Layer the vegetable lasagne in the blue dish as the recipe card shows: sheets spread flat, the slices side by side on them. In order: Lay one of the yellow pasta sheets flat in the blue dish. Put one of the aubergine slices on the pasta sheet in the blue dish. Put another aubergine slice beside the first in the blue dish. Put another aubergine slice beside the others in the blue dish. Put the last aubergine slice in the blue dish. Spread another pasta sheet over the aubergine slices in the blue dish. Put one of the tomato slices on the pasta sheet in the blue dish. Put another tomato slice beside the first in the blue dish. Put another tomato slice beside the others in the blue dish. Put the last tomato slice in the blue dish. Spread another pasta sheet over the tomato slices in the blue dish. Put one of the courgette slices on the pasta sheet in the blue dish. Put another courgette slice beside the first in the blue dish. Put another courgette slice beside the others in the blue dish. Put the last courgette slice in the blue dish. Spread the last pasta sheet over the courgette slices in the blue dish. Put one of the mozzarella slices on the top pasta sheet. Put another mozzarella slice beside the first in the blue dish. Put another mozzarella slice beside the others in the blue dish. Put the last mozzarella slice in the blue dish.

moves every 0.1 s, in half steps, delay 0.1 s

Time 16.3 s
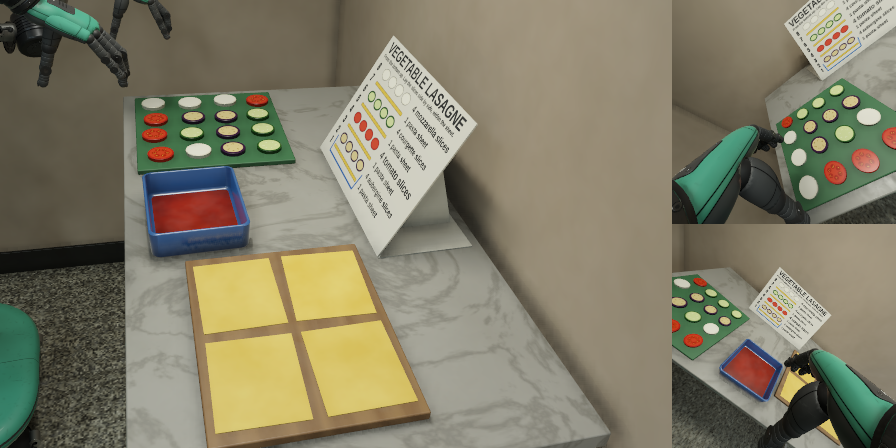C535 R410616502500600500595500532096t515488623i521606624m504606625r487607622l472604602e332605441 L401642623500600500405500469096t515512623i521394624m504394625r487393622l472396602e331655650

hold
B501498500
B504491500
B509482500
B514473500
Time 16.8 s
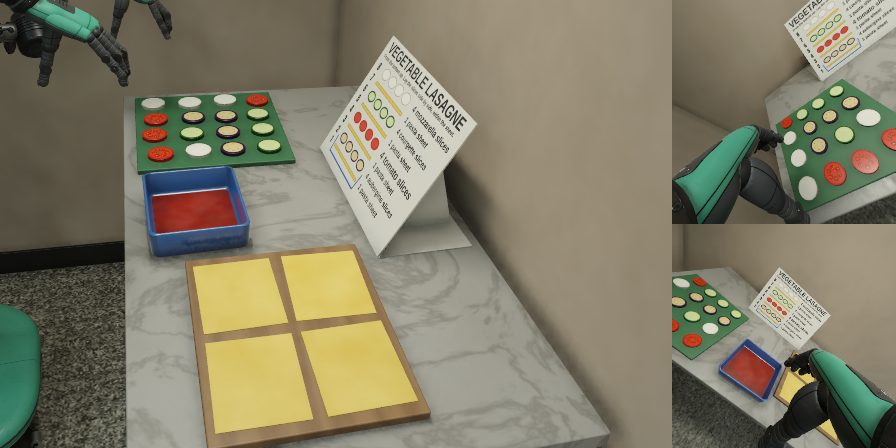C535 R411615501500600499595500532096t515488623i521606624m504606625r487607622l472604602e335605438 L403642621500600500405500469096t515512623i521394624m504394625r487393622l472396602e333655647

B518465499
B522457499
B525450499
B528445499
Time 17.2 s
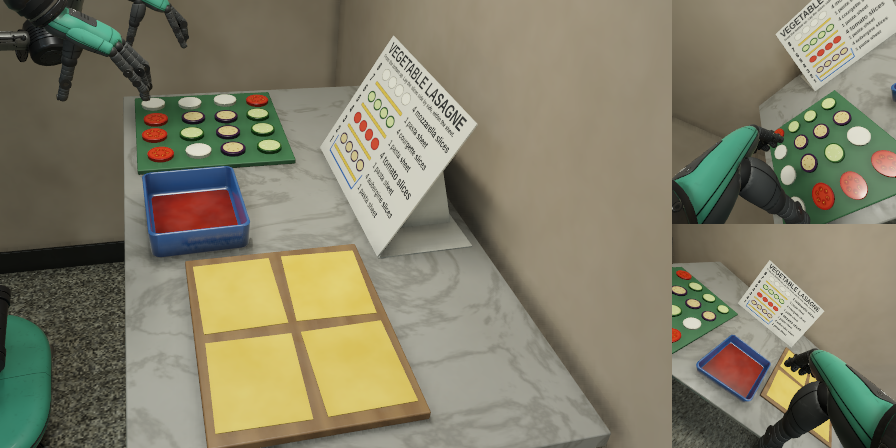C535 R423616489500600500595500531096t515488623i521606624m504606625r487607622l472604602e344605429 L415642609500600500405500469096t515512623i521394624m504394625r487393622l472396602e343655639

B531440499
B533436499
B534434500
L502500499 B534433499
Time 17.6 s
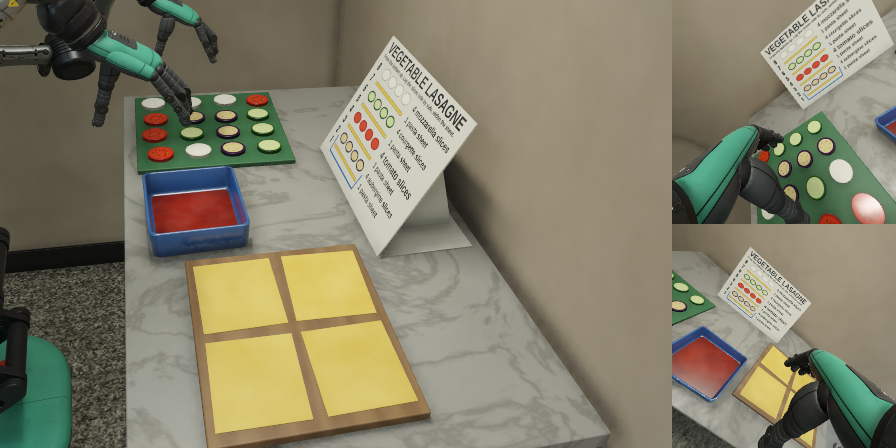C535 R443616469500600500595500531096t515488623i521606624m504606625r487607622l472604602e362605410 L435642589500600500405500469096t515512623i521394624m504394625r487393622l472396602e362655620

B533434499
B532436499
R497498500 B531440499
B529444499
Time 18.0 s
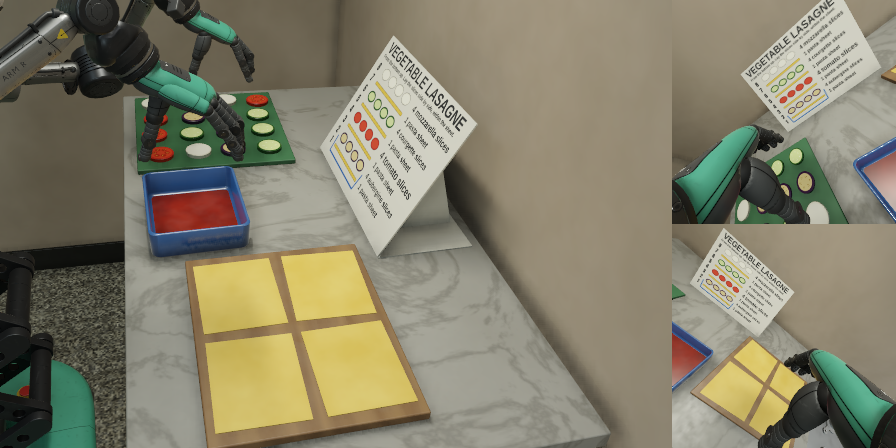C535 R463616448500600500595500531096t515488623i521606624m504606625r487607622l472604602e383605389 L456642568500600500405500469096t515512623i521394624m504394625r487393622l472396602e383655599

B525449499
B522456500
B518464500
B514473500
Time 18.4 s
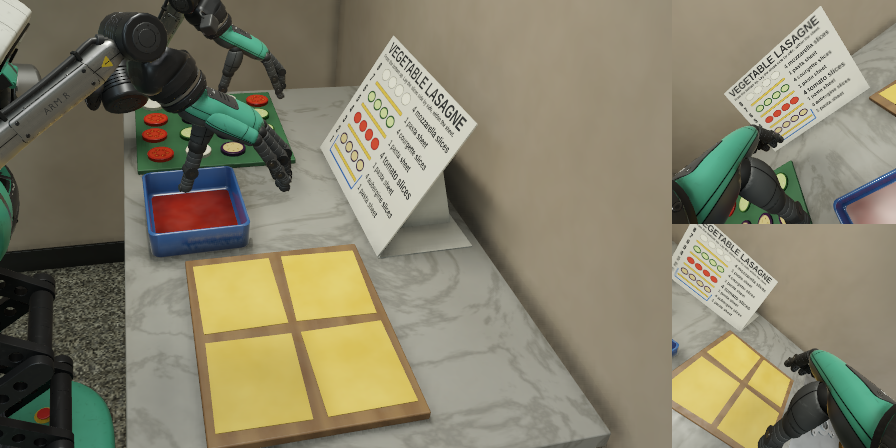C535 R479616431500600500595500531096t515488623i521606624m504606625r487607622l472604602e399605373 L472642552500600500405500469096t515512623i521394624m504394625r487393622l472396602e399655582

B509482499
B505491500
hold
hold
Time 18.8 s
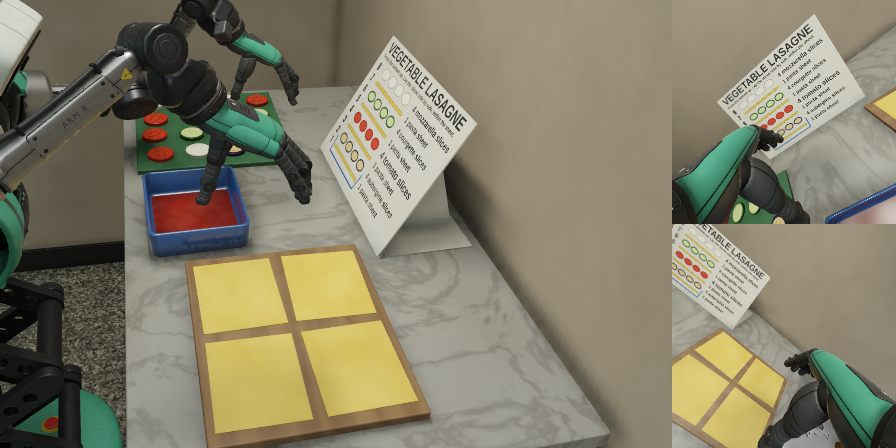C535 R484616427500600500595500531096t515488623i521606624m504606625r487607622l472604602e406605366 L477642547500600500405500469096t515512623i521394624m504394625r487393622l472396602e406655575

hold
hold
hold
hold
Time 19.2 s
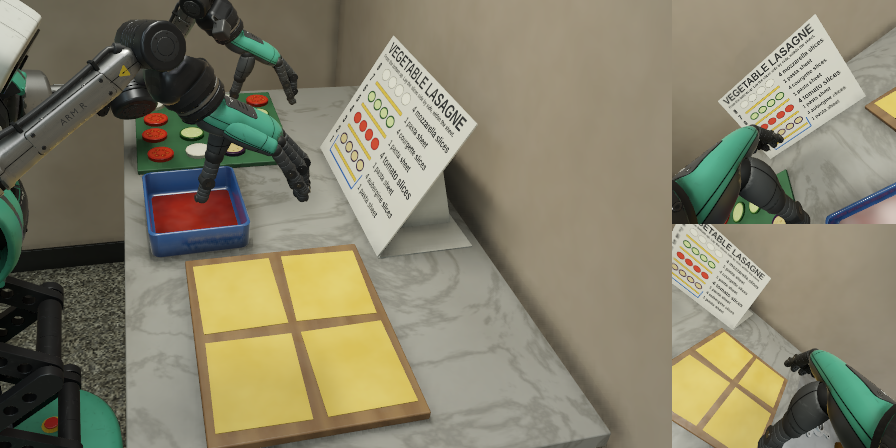C535 R484616427500600500595500531096t515488623i521606624m504606625r487607622l472604602e406605366 L476642547500600500405500469096t515512623i521394624m504394625r487393622l472396602e406655575

hold
hold
R499500498
R501504492
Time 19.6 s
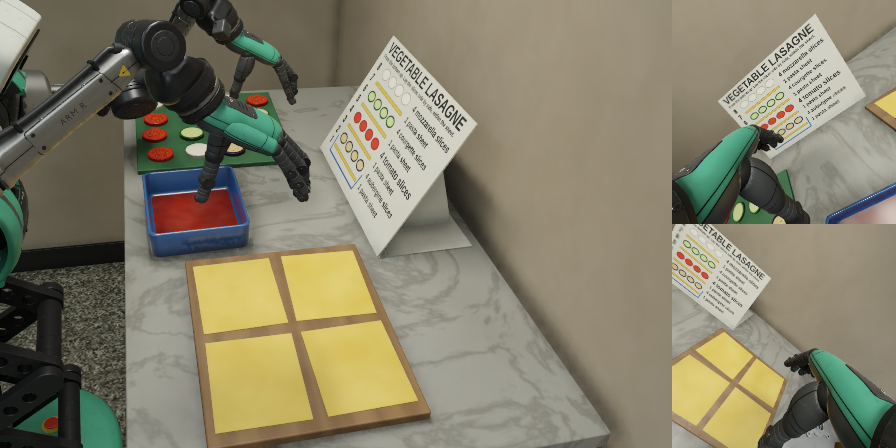C535 R484616427500600500595500531096t515488623i521606624m504606625r487607622l472604602e406605366 L476642547500600500405500469096t515512623i521394624m504394625r487393622l472396602e406655575

R501508483501498502500e495512491
R500514473503496503500e491518487
R501520465505494503500e490526482
R501528459507492505500e492536478
